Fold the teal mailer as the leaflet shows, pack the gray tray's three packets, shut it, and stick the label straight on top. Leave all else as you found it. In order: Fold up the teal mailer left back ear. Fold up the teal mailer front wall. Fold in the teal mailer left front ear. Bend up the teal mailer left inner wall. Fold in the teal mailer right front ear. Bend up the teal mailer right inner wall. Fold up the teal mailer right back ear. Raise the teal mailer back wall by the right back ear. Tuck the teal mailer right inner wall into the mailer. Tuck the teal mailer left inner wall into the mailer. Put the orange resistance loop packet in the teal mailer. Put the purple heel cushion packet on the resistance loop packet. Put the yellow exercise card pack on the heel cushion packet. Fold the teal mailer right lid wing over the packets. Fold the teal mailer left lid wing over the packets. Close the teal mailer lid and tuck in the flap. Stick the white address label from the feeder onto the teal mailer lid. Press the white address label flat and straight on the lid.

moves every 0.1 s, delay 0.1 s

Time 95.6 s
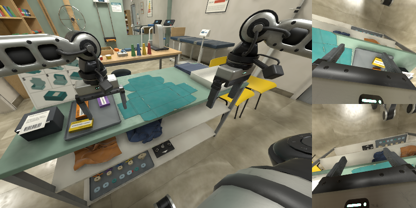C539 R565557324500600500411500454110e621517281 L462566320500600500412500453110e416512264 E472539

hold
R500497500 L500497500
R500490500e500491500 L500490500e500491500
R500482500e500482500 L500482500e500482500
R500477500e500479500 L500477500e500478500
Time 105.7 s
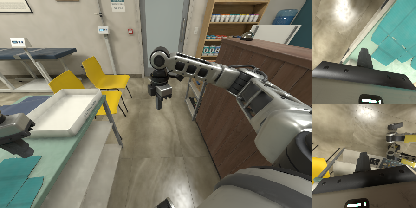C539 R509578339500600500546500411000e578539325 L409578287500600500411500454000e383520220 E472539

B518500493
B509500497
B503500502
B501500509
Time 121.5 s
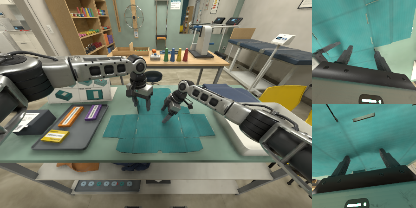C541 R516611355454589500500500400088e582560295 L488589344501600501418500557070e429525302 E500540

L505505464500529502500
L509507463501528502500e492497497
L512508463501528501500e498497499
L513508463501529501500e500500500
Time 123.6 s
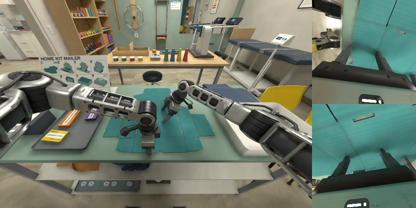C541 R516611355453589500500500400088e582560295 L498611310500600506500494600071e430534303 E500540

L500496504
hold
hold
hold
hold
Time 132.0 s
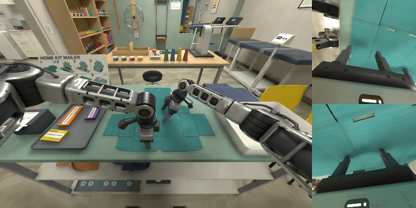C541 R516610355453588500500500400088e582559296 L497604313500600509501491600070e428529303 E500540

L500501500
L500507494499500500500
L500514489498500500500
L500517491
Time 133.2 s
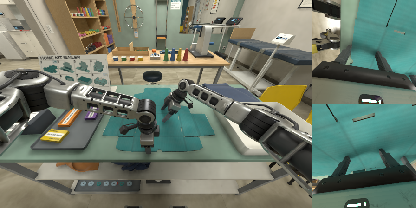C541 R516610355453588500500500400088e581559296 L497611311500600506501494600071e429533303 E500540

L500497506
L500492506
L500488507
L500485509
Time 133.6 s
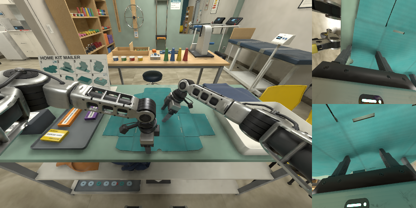C541 R516610355453588500500500400088e581559296 L497609311500600506501494600071e429532303 E500540

L500484510
L500489509
hold
hold
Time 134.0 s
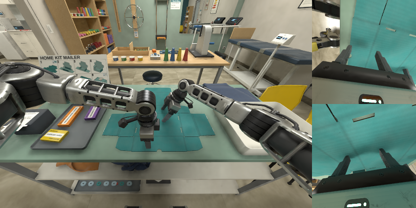C541 R516610355453588500500500400088e582559296 L497604313500600507500493600070e428530303 E500540

hold
R500513491 L500495483508500500500
R500510483 L500489465515500500500e501483500
R500510473 L500491460518501500500
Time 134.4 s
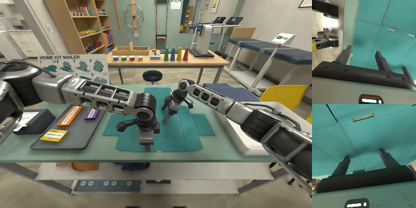C541 R516610353454589500500500400087e584560294 L497601306500598518500482598070e428526302 E500540

R501510468 L500498466518501500500
R501510470 L500506472518500500500
R501510474 L500509478517499500500
R501510482 L500507487510499500500
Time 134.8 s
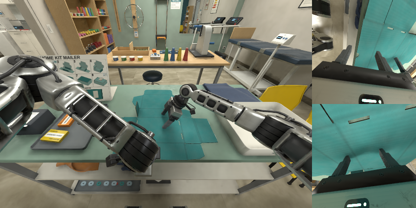C541 R516610342454589501500501400087e591562290 L497603293500590544501456590070e440528304 E500540

L500503496503500500500
hold
hold
R500512497 L499509508
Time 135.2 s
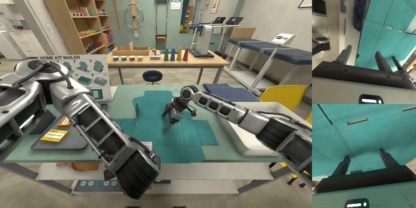C541 R516610341454589500500500400087e592562289 L497603292501588547501453588070e442529305 E500540

R500513498 L497517515500501500500
L496517518
L498511517500501500500
L499503513
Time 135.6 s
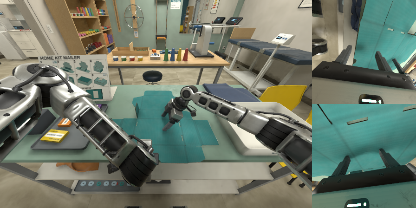C541 R516610341454589500500500400087e592563290 L496609299501588547502453588070e438531305 E500540

L500496509
L500490507498500500500
L500484508496500500500
L500480513492500500500
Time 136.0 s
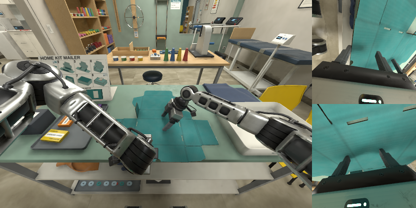C541 R516610341454589500500500400087e592563290 L496606301501590543503457590071e435527304 E500540

R500514498 L500479518489500500500
L499480524487499500500
L498483529485499500500
L496488535485499499500
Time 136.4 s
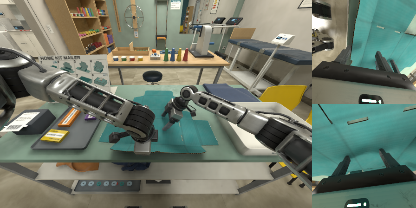C541 R516610342453588501499500400088e591563290 L495597308500597523503477597071e427521302 E500540

L494495537487500499500
R501514497500499498500 L494502537491500500500e499503500
L496508537495500500500
L498513534
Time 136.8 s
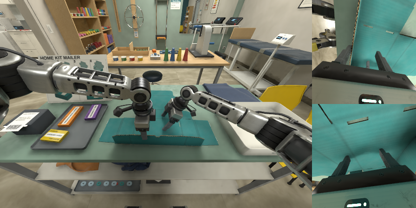C541 R516610341453589501499500400088e591562290 L494596323501600507503493600071e426523301 E500540

L498516527500500501500
L499512516
L499506507
hold
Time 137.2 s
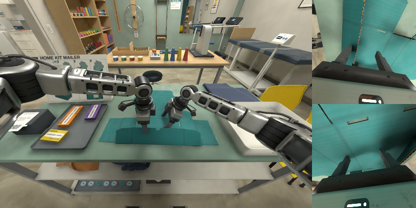C541 R516610341454589501499500400088e591562290 L494600329500600506503494600071e428526302 E500540

hold
hold
hold
hold
L499500501
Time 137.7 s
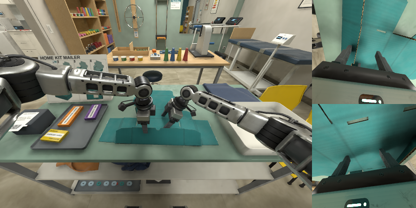C541 R516610341453589500499500400088e591562290 L494600329500600506503494600071e428526302 E500540

L498488498
L496476494
L494469491
L493471490e489481493
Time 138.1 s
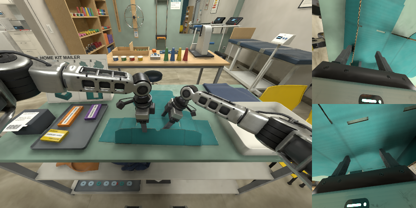C541 R516610341453589500499500400088e592562290 L493593327500600507503493600070e425521301 E500540

L496482493
hold
hold
hold
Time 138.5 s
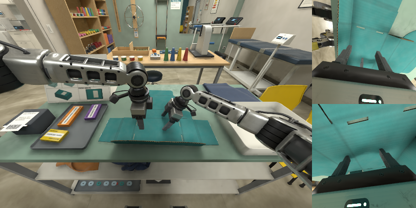C541 R516609341453589500499500400088e592562290 L491587325500600507503493600070e424518300 E500540

hold
R501512504
R502510511
R503510520
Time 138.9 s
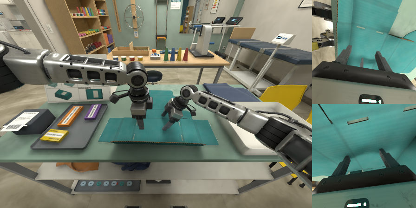C541 R516609342454589500500500400088e590562291 L491587325500600507503493600070e424518300 E500540

R503510524
R504510523
R504510519
R502513511
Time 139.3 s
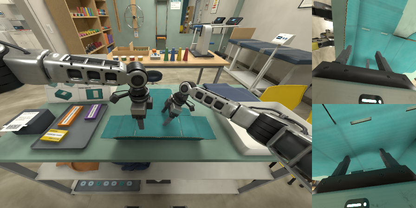C541 R516609351453588500501500400088e585561294 L491587325500600507503493600070e424518300 E500540

R502515503
hold
R502516500
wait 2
L488501485499499500506
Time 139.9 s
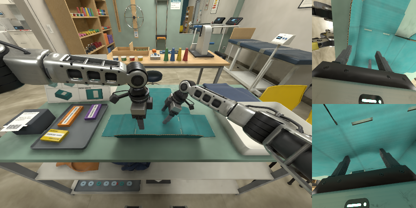C541 R516609352453588500501500400089e584561294 L491587325500600507503493600070e424518300 E500540

L475500469
L470500462499500500500
L471500462498500500500
L471500462e470497479
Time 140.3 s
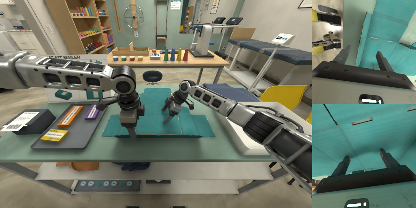C541 R516609352453588500501500400089e584561294 L481586312500600506502494600076e410517293 E500540

L472503464498499500500e471498478
L474514470
L477526479
L483538491
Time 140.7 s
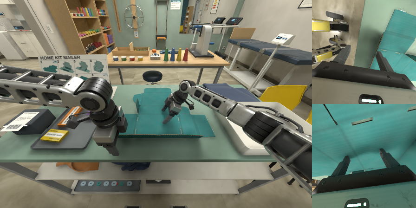C541 R516609352453588500501500400089e584561294 L469590297501600505501495600076e398520285 E500540

L489541502
L494527519
L498510532499500500500
L501498537e510495508
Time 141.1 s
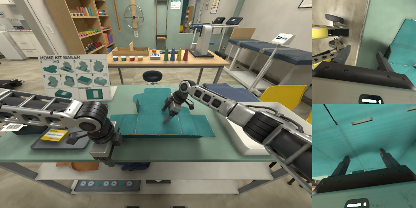C541 R517610352453588500501500400089e584561294 L465603301500600504501496600076e398526285 E500540

L503493537
L512492533
L523492527
L530493517
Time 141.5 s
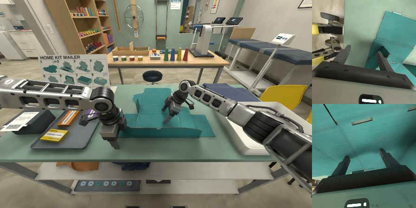C541 R517609352453588500501500400089e584561294 L469600315500600503501497600076e405524291 E500540

L533495510500500500484
L530500507
L525505507500500500468
L521508509e522502511
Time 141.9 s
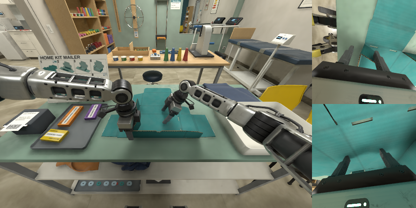C541 R516609352453588500501500400089e584561294 L482599319500600503501497600046e417524298 E500540

L519509509500500500470
L519508502
L518507494
L515506496501501499489
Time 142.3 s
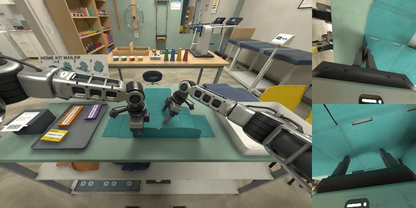C541 R517610353454589500501500400089e584561294 L489602320499600503501497600010e424526301 E500540

L507504497500501499500
hold
hold
hold
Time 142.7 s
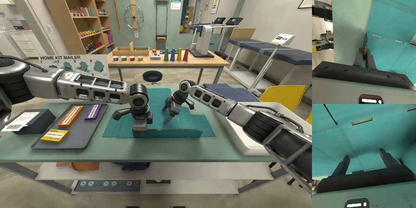C541 R517610352454589499501500400089e584561294 L491602319499600505500495600010e424526301 E500540

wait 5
L506503500498501499514
L506501502498501499510
L502493504
L499480503
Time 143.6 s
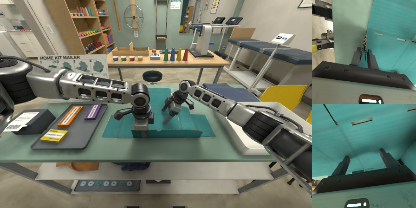C541 R517610352454589499501500400089e584560294 L492601319500600504501496600020e425525301 E500540

L499471501
L499469500
L500477500e498486497
L500490501e499491498
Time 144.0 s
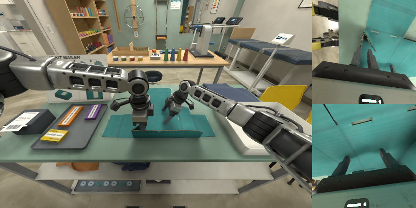C541 R517610352454589500501500400089e584561294 L492589319500600504501496600020e423519300 E500540

hold
hold
hold
hold
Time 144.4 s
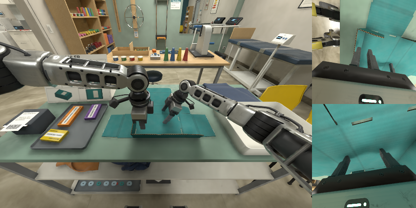C541 R517609352454589500501500400089e584560294 L492588319500600504501496600020e424518300 E500540

hold
L500502502
hold
hold
hold
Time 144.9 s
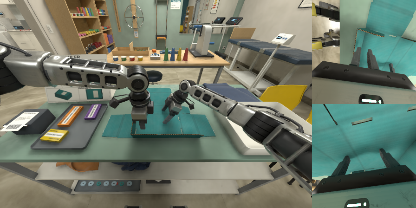C541 R517609352454589500501500400089e584560294 L492588319500600504501496600020e424518300 E500540

L491495500502488499500
L481489499504476498540
L476488501504472498540
L475493505502472498533
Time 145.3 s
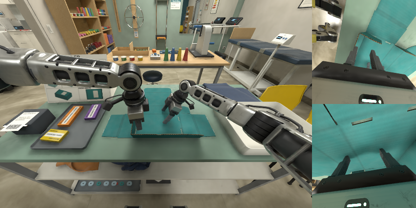C541 R517609352454589500501500400089e584560294 L485584319500600508473492596060e417516296 E500540

L473499510499471498500e479497488
L470505514498471497500
L469508517497471497500
L469509518496472498500
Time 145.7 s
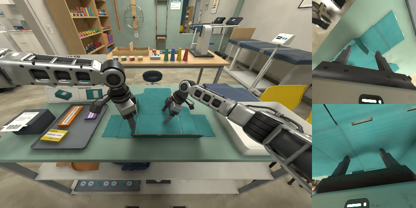C541 R517610352454589500501500400089e584560294 L473585324501600507434496575070e408517291 E500540

L469509518496472498500
L469510518497471497500
L469510519497471497500e488504491
L469510519497472497500
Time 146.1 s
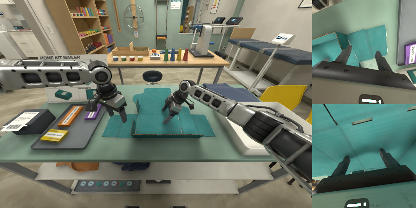C541 R517610352454589500501500400089e584560294 L459589332503600502408502540070e402520287 E500540

L470513519497472497500
L471520517497473498500
L481534513498481499500
L491543507499491499500
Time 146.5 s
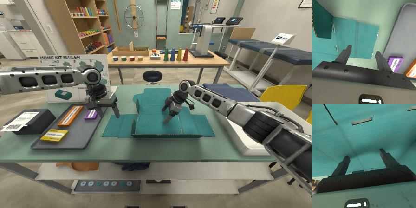C541 R517610352454589500501500400089e584560294 L448598339506600500400506503070e399525286 E500540

L498531503
L500511502500499500500
hold
hold
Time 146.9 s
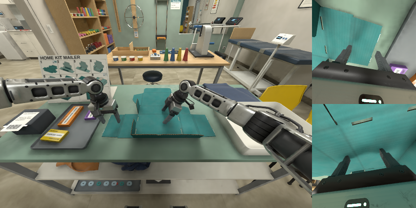C541 R517610352454589500501500400089e584560294 L447605339507600500400507500070e399529287 E500540

hold
hold
L500507501
L500512501e502502502
L501514501e503503503
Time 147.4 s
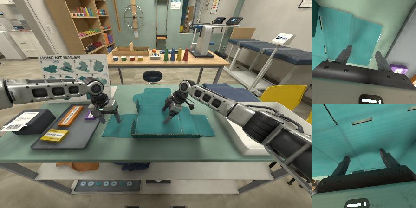C541 R517610352454589500501500400089e584561294 L447608339507600500400507501070e400530287 E500540

L502513502e503502502
L505509501e504504504
L508502502e504500503
L507496501
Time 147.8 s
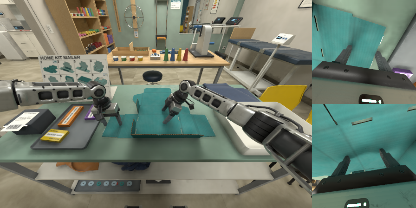C541 R517610352454589500501500400089e584561294 L448611339506600500400506500071e401531289 E500540

L505491501
L505492501
hold
hold
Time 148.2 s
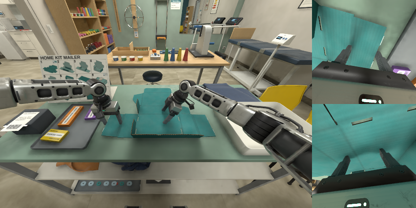C541 R517610352454589500501500400089e584560294 L449608339506600500400506500072e401529288 E500540

hold
L502503501
L499506501
L498508501
L497508501
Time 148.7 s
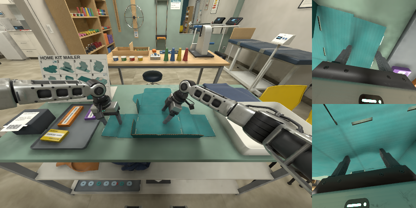C541 R517610352454589500501500400089e584560294 L448609339506600500400506501070e401530288 E500540

L501506502
L506501502
L507492501
L507481501
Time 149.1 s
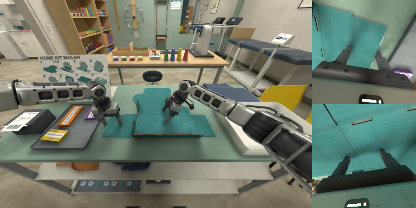C541 R517610352454589500501500400089e584560294 L449610339506600500400506500071e401530288 E500540

L512472501
L518469501
L525468501
L530470501e513483508
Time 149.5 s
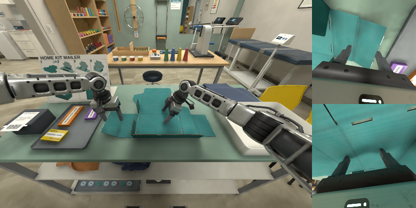C541 R517610352454589500501500400089e584560294 L453598339506600500400506500071e403525289 E500540

L533472501
L536474501
L537477501
L538480501
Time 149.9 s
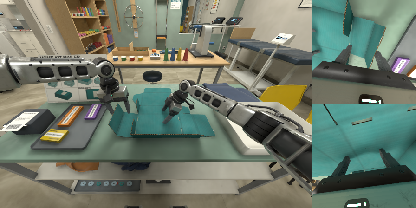C541 R517609352454589500501500400089e584560294 L467585339506600500400506501071e411519294 E500540

L539486501
L534491501500500500485e525492511
L507485502
L481479502500500499500
